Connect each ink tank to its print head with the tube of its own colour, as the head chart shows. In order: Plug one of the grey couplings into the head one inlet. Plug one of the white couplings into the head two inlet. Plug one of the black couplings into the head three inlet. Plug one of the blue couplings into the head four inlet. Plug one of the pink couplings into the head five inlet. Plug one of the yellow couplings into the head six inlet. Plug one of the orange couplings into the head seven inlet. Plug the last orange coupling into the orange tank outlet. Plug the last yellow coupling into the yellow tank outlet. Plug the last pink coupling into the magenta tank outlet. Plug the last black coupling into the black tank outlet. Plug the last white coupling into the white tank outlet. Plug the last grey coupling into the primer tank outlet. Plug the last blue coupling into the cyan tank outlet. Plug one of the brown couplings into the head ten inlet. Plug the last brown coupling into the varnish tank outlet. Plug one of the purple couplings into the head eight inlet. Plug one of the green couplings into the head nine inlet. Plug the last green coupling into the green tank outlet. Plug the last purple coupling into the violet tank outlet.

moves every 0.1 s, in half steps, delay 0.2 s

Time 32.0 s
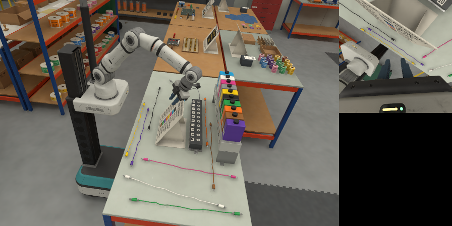C538 R512688514457588520537537415027e462610549

R443532426488514516500
R444532428488514516500
R448532430488514516500
R448532430488514518500
R446530428488516518500
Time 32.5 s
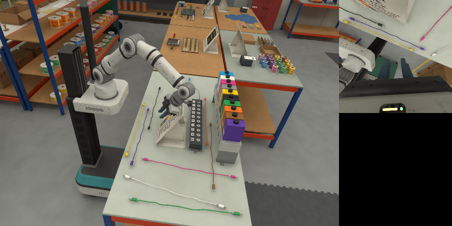C538 R496697495446582518518532407027e461616538

R444532428488516516500
R444534428488514516500
R446536430488514518500
R450538432488514516500
R454546436490514514500
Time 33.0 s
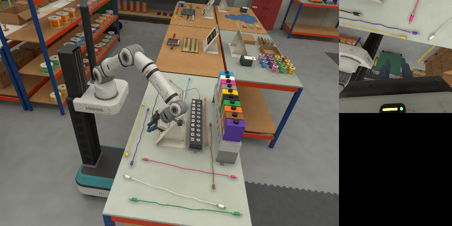C538 R481706476436574518499524403027e460626525

R458552444490512514500
R466564448492510514500
R472572450492510514500
R472576450490512512500
R470576450490512512500
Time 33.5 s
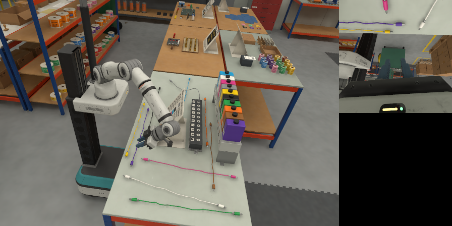C538 R470721460428567521485515402027e460644512

R468574452492510512500
R470574452492510512500
R474568458492510510500
R476558464492508508500
R484540474494504506500
